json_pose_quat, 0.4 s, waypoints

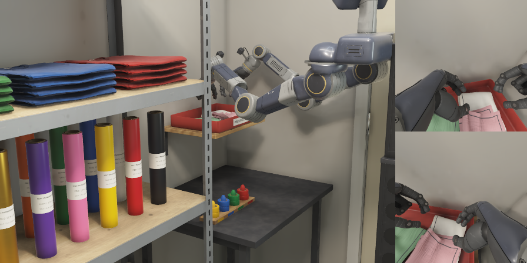R 708 -175 1159, 3 48 -88, 98 -17 -5, 26, tips 15 26 124, 24 68 125, 6 67 125, -10 41 66, -21 39 60. L 724 -65 1159, 1 -65 -76, -100 -6 4, 26, tips 15 -26 124, 24 -67 125, 6 -67 125, -10 -41 66, -21 -39 60. Base. Camera -527 1656 1490, 59 -77 -22, -79 -61 -2
{"right": {"position": [0.708, -0.175, 1.159], "rotation": [0.177, -0.744, -0.621, -0.171], "gripper": 0.026, "thumb": [0.015, 0.026, 0.124], "index": [0.024, 0.068, 0.125], "middle": [0.006, 0.067, 0.125], "ring": [-0.010, 0.041, 0.066], "little": [-0.021, 0.039, 0.060]}, "left": {"position": [0.724, -0.065, 1.159], "rotation": [0.249, 0.688, -0.639, 0.237], "gripper": 0.026, "thumb": [0.015, -0.026, 0.124], "index": [0.024, -0.067, 0.125], "middle": [0.006, -0.067, 0.125], "ring": [-0.010, -0.041, 0.066], "little": [-0.021, -0.039, 0.060]}, "base": [0.000, 0.000, 0.000]}

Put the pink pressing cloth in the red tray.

{"right": {"position": [0.701, -0.177, 1.189], "rotation": [0.171, -0.738, -0.622, -0.197], "ring": [-0.010, 0.041, 0.065], "little": [-0.021, 0.039, 0.059]}, "left": {"position": [0.719, -0.059, 1.187], "rotation": [0.240, 0.666, -0.664, 0.242], "index": [0.024, -0.068, 0.125], "ring": [-0.010, -0.040, 0.065]}}
